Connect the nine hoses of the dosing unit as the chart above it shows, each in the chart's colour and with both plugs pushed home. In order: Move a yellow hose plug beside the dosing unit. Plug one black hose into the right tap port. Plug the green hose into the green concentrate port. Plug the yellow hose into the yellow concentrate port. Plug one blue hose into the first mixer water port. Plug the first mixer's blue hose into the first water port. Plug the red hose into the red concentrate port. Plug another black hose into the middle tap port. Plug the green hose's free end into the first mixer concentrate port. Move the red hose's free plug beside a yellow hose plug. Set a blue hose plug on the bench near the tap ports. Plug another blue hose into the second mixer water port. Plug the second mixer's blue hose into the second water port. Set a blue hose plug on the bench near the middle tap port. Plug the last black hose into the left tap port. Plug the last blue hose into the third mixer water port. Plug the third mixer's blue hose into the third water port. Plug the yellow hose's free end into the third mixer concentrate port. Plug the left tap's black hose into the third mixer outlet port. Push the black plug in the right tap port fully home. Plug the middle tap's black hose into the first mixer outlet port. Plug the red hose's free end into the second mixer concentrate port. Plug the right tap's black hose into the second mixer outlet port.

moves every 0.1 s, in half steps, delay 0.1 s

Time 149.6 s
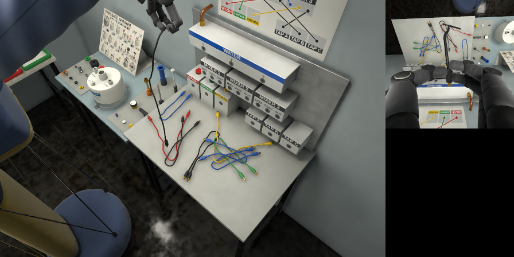C553 R474637460504600503436500577006t500483658i515508661m485515661e467532350

hold
hold
hold
hold
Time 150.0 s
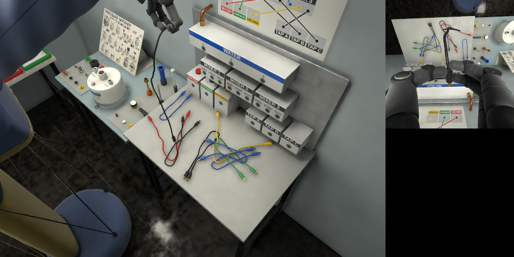C553 R474637460504600503436500577006t500483658i515508661m485515661e467532350

hold
hold
hold
hold
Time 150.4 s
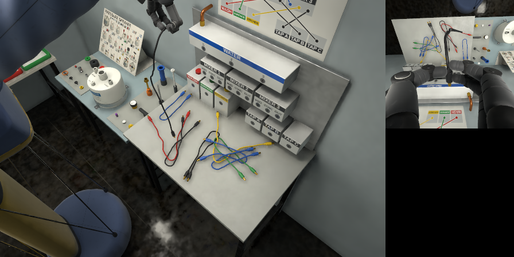C553 R474637460504600503436500577006t500483658i515508661m485515661e467532350

hold
hold
hold
hold
